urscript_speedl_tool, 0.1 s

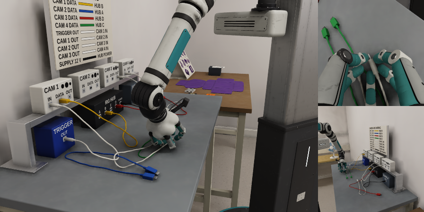R 39 377 873, 28 75 59, -34 66 -67, 26, tips 0 -21 146, 19 -6 146, 12 17 146, -12 16 146, -21 -7 146. Base. Camera 401, 0 29 96, 100 0 0

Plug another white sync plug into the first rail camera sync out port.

speedl(in_tool([0.000, 0.000, 0.000, 0.00, 0.00, 0.00]), a=5)
rq_move(215)
set_thumb([0.000, 0.000, 0.000])
set_index([0.000, 0.000, 0.000])
set_middle([0.000, 0.000, 0.000])
set_ring([0.000, 0.000, 0.000])
set_little([0.000, 0.000, 0.000])
set_base([0.000, 0.000, 0.00])
